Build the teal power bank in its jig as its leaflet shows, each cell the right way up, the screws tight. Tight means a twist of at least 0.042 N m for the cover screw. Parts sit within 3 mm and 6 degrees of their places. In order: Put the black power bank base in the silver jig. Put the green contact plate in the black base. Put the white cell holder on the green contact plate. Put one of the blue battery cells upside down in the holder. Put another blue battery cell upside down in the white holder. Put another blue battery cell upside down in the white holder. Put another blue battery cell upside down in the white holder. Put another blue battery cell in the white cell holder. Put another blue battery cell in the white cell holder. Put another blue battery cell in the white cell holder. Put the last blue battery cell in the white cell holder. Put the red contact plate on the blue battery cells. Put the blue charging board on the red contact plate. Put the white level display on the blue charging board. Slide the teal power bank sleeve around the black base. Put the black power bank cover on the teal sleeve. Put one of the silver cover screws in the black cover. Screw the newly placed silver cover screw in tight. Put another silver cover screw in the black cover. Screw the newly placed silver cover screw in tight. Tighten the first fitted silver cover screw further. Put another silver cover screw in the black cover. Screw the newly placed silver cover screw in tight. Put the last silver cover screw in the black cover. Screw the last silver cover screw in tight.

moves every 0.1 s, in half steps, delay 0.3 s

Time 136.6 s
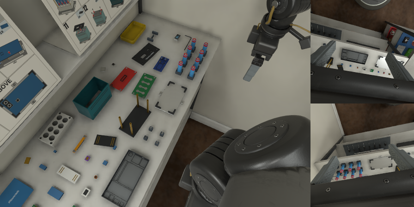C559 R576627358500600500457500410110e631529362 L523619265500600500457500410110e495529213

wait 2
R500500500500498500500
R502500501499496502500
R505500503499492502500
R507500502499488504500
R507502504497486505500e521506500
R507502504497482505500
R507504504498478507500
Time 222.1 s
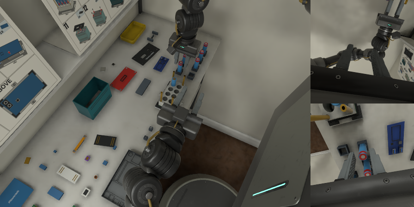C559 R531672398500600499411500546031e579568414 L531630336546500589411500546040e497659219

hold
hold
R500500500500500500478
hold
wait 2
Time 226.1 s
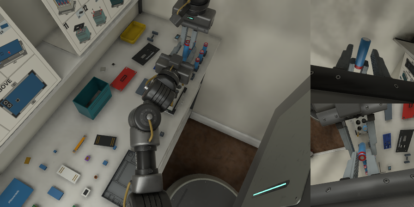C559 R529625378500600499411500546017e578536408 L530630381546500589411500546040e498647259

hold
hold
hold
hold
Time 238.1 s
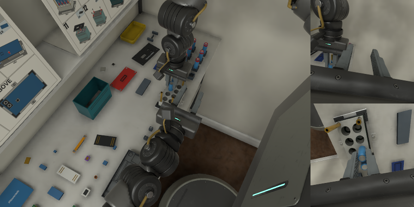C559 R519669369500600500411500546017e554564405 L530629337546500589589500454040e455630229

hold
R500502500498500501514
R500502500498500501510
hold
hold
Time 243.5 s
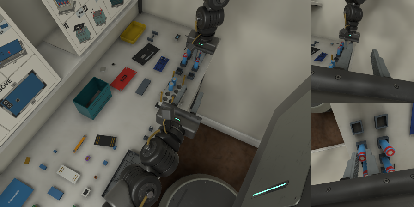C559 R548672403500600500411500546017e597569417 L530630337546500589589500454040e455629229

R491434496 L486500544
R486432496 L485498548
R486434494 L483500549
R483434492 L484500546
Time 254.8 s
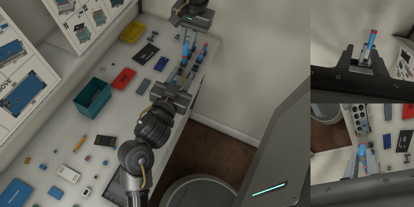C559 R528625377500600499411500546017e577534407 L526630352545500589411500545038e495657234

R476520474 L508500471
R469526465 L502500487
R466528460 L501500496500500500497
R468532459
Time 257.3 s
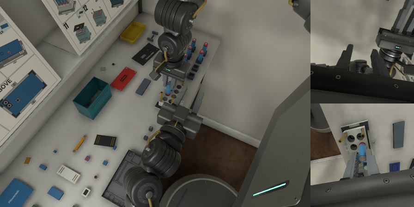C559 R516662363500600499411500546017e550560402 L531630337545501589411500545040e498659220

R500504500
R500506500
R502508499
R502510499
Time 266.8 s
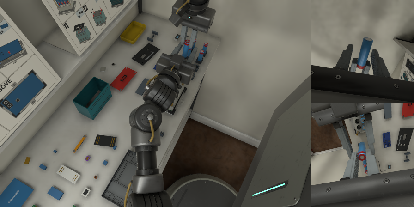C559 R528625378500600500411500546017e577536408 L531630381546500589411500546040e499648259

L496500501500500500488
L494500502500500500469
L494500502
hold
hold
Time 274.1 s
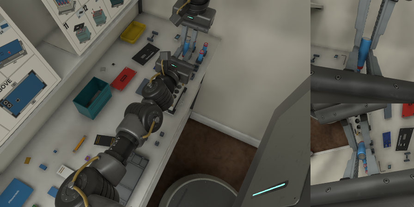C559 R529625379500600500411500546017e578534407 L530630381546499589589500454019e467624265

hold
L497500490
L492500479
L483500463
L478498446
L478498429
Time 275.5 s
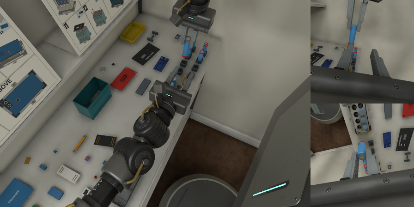C559 R529625378500600500411500546017e578534407 L526629352546500589589500454038e456627240

R474518466 L509500473
R467524457 L505500488502500499505
R463526452
R460528449
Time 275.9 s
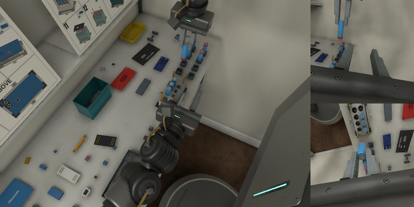C559 R527626376500600500411500546017e574534406 L530630338546500589589500454038e455630230

R463528450e438512474 L499500498500502500497
R467534457
R475542465 L500500500
R486554481
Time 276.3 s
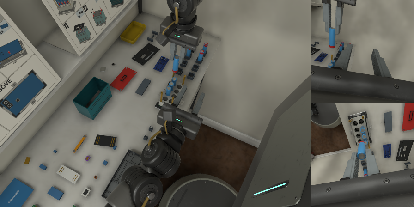C559 R519632366500600500411500546017e561537402 L531630337546499589589500454043e456631228

R496562493
R500568500
R502570499
R501564498e486544502
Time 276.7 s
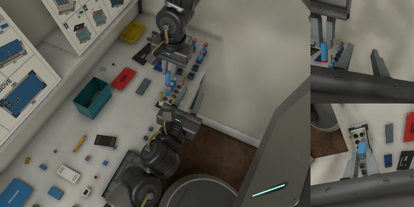C559 R514641359501600500411500546017e550543398 L531630336547499589589500453040e455630228

R501554498
R500536500
R501522502
hold
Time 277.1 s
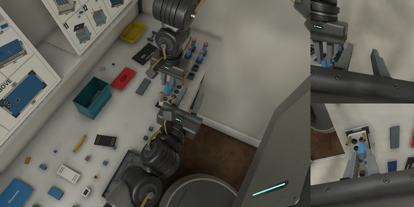C559 R514655359500600500411500546017e546554399 L531630337547499589589500453040e455630229

R500502500
hold
hold
R499502498
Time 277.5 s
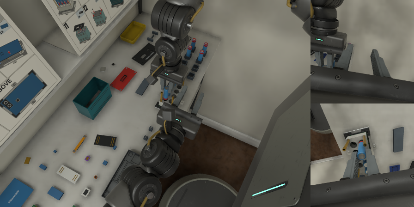C559 R514661359500600500411500546017e545558399 L531630337547499589589500453040e455630229

R499506498
R500506500
R500504500
R500504500
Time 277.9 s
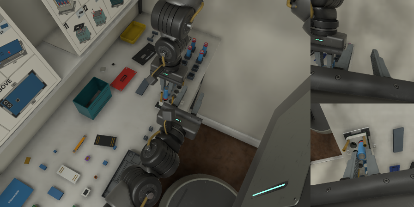C559 R514661359500600500411500546017e545558399 L531630337547499589589500453040e455630229

R500504500
hold
R500502500
R500506500
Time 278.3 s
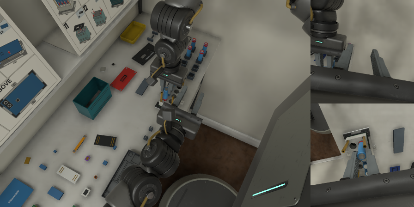C559 R514662359500600500411500546017e545559399 L531630337547499589589500453040e455630229

R500510500
R500510500
R500510500
R499512498
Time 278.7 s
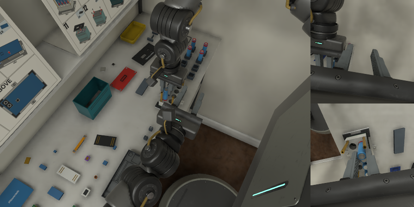C559 R514663359500600500411500546017e545560399 L531630337547499589589500453040e455630229

R499512498
R500512500
R498510501
R500510500
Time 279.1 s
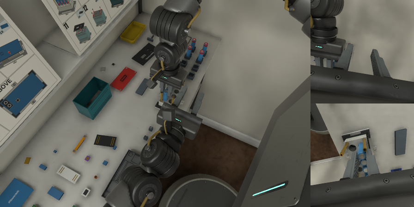C559 R514666359500600500411500546017e544562398 L531630337547499589589500453040e455630229

R500510500
R502510499
R502510499
hold
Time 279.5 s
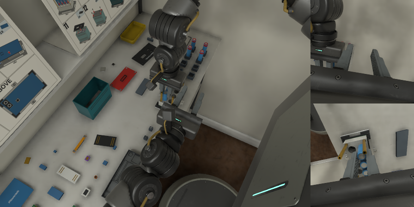C559 R513668359500600500411500546017e544564398 L531630337547499589589500453040e455630229

R500500500
hold
hold
hold
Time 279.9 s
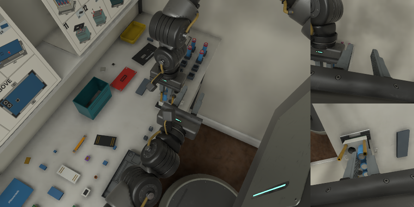C559 R514669359500600501411500546017e544565398 L531630336547499589589501453040e455630229

hold
hold
R500500500500500500515
R500500500500500500510
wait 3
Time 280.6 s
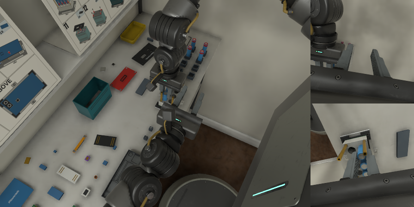C559 R514669359500600500411500546017e544565398 L531630337547499589589500453040e455630229

hold
hold
hold
hold
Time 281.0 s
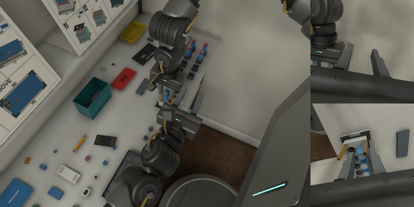C559 R513669359500600500411500546032e544565398 L531630337547499589589500453040e455630229

hold
R502492499 L492502494500500500505
R501484498 L482502487498500501507
R499470498 L464506477497500503500
R500458500 L449510469495500504507
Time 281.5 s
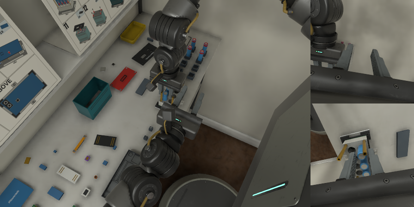C559 R514669359500600500411500546027e544565398 L531630336547499588588500453040e455630229

R501450504 L437512462493500504500
R507454509 L432514457491502505507
R517466522 L427514455491502505500
R526480534 L427514455491502505507e469446436
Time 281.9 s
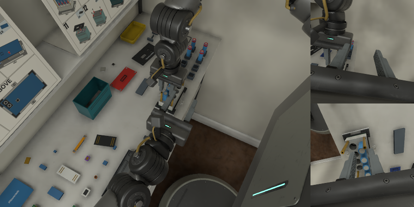C559 R514662359500600500411500546027e545560399 L522631331546503589589501454054e451627222

R534494544 L427512455493500504500
R537500550 L427512456493500504507
R538502552 L427516455491502505500
R538502552500498500505e562496528 L423514456491502505505e486448446
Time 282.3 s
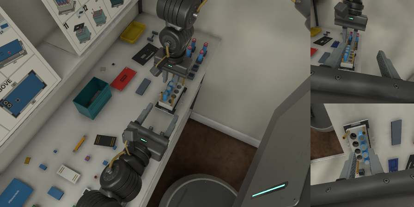C559 R517656364500600500411500546027e551555402 L507634322547510588588501453068e444617208

R537502550 L432512459493502504500
R537502550500500500500 L444510464492500502500
R538500552500500500497e568516526 L462508476494500502500
R538500552 L477504486
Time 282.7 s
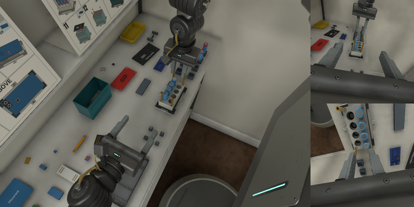C559 R525656375500600500411500546032e563555408 L491637312547517587588501452080e441607196

R540502551 L488502495
R539502549 L498500499498500501505
R537502548
R537502550 L500500500500500500497
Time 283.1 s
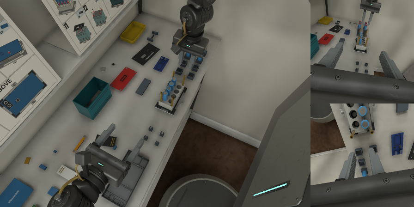C559 R533656385500600500411500545029e576557413 L484638307547520586588500452080e441601189

R540504551
R540502551500500500504
R539500549
R539500547
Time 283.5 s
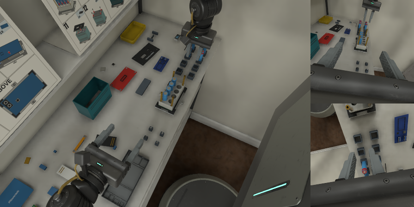C559 R541657396500600500411500545029e589558415 L484639307547520586588500452082e441601189

R534508546
R529520542e540528501
R522536533
R515548523
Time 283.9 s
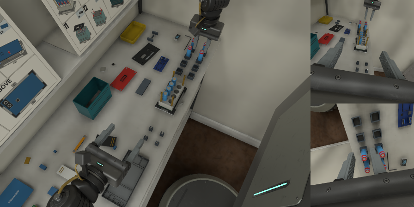C559 R549657406500600500411500545033e601559416 L484638308547520586588500452082e441601189

R506550513501500502503
R503546503
R502532499
R500520500500500500495
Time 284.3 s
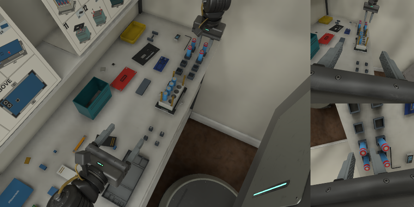C559 R553665412500600500411500545033e606565416 L484638308547520586588500452082e441601189

R499510498
hold
hold
R500498500
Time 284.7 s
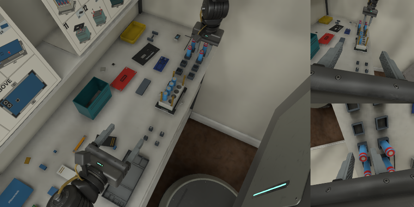C559 R554672413499600499411500545036e605569416 L484638308547520586588500452082e441601189

hold
hold
hold
R500500500500500500478
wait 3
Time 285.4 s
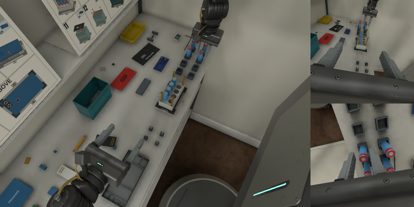C559 R554672413499600499411500545031e605569416 L484639308547520586588500452082e441601189

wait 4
R500494500
R500484500
R498470501
R497458497
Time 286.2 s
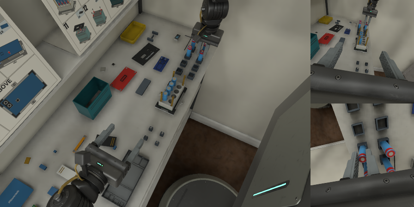C559 R554672413499600499411500545017e605569416 L484639308547520586588500452082e441601189

R492448488
R486446479
R479450469e481470499
R474456462
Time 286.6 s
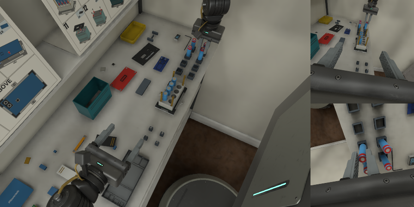C559 R553666412499600499411499545017e606566416 L484639308547520586588500452082e441601189

R473456458
R473456456
R473458456
R473460458
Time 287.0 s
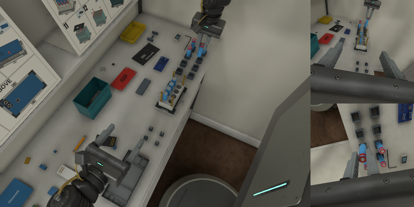C559 R549656407499600500411499545017e604561416 L484638308547520586588500452082e441601189

R470466454
R470472453
R466480447e445476491
R466486445500500500500
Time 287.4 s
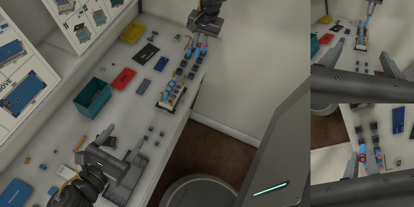C559 R544647398499600500411499546017e597556416 L484638308547520586588500452082e441601189

R463490444
R463494444
R466498447
R469504451
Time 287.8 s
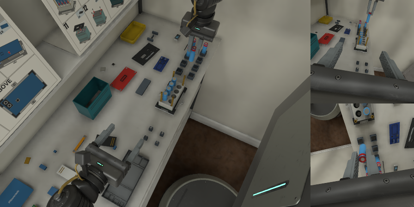C559 R537642387499600500411499545017e586551414 L484639308547520586588500452082e441601189

R474520460
R481536470
R489552482
R495560491e478538496
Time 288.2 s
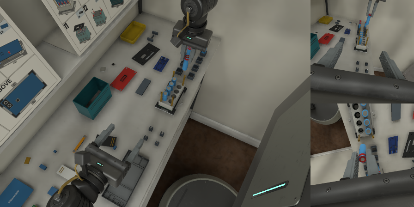C559 R529642376499600500411500546017e573550411 L484639308547520586588500452082e441601189

R499558496 Le498498501
R500548500
R500534500
R504524499
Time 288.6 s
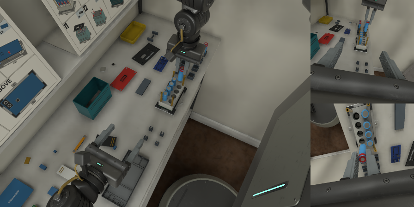C559 R527652371500600500411500545017e566557410 L484639308547520586588500452082e441601189

hold
hold
hold
hold
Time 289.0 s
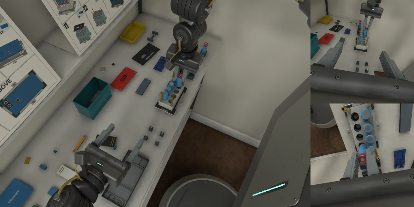C559 R527660371499600500411500545017e564563410 L484639308547520586588500452082e440601189

hold
R499500498
R501500498
R503502497
R503502497
R501502498
R499502498
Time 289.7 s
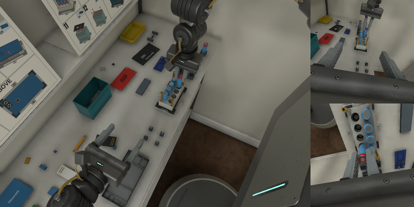C559 R527660371499600500411500545017e564563410 L484639308547520586588500452082e440601189

R500504500
R500504500
hold
R500502500
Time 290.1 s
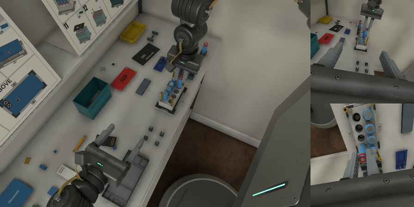C559 R527661370499600500411500545017e564563410 L484638308547520586588500452082e440601189

R500506500
R501508502
R501510502
R500510500
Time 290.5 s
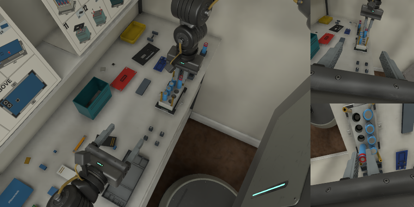C559 R527662370499600500411500545017e564564410 L484639308547520586588500452082e440601189

R500510500
R500508500
hold
R501500498
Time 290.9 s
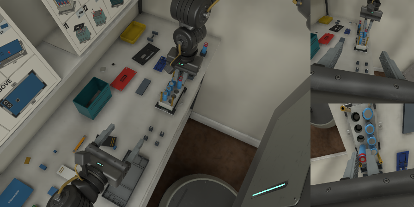C559 R527664371499600500411500546017e564566410 L484639308547520586588500452082e440601189

hold
hold
R500500500
hold
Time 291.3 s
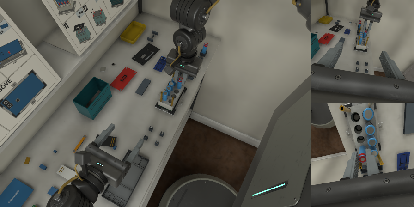C559 R527665370499600500411500546017e564566410 L484639308547520586588500452082e440601189

R500500500500500500514
R500500500500500500510
hold
hold
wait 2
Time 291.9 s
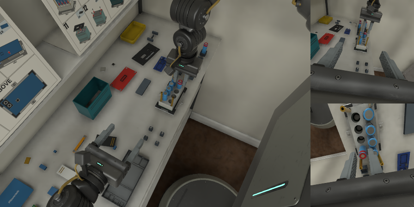C559 R527665370499600500411500545028e564566410 L484639308547520586588500452082e440601189

R500492500
R500484500
R500472500
R501462504
R504462515
R508470529
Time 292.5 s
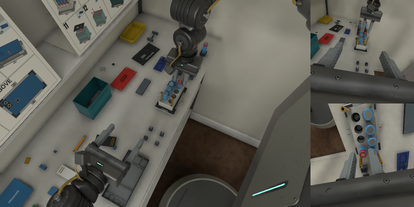C559 R527663370499600500411499545027e564565410 L484639308547520586588500452082e440601189

R515484544
R516494556500500500504
R518502562
R518502562
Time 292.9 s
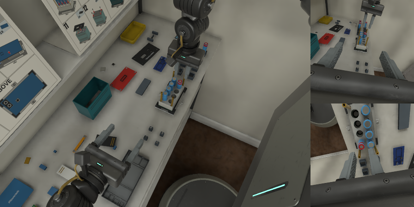C559 R528656373499600500411499546027e568560411 L484639307547520586588500452082e440601189

R520502561
R520502561e540496507
R520502561
R518502562502500499503
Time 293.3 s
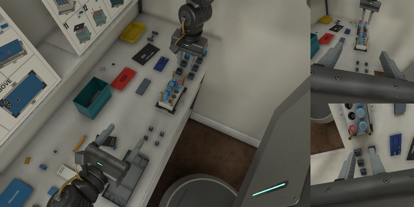C559 R531656386499600500411500545031e579560414 L484639308547520586588500452082e440601189

R520502561
R518500562
R518500562
R519502559500500500497
